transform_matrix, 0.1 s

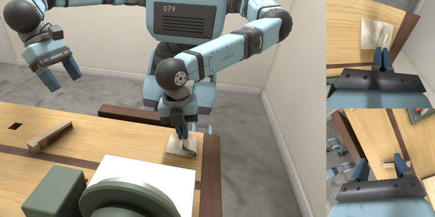R 761 -236 1051, 14 53 -84, 97 -26 0, 64. L 758 87 935, -2 24 -97, -4 97 24, 3. Camera 1216 106 1322, -81 -14 -57, -19 98 4
right matrix: 0.218 0.966 0.139 0.761 0.810 -0.259 0.527 -0.236 0.545 -0.003 -0.839 1.051; gripper: 0.064
left matrix: -0.999 -0.042 -0.015 0.758 -0.044 0.969 0.245 0.087 0.005 0.245 -0.970 0.935; gripper: 0.003

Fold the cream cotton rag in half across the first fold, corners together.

right matrix: 0.218 0.966 0.139 0.761 0.810 -0.258 0.527 -0.236 0.545 -0.003 -0.838 1.051
left matrix: -0.999 -0.038 -0.013 0.758 -0.040 0.922 0.386 0.075 -0.003 0.386 -0.923 0.919; gripper: 0.000
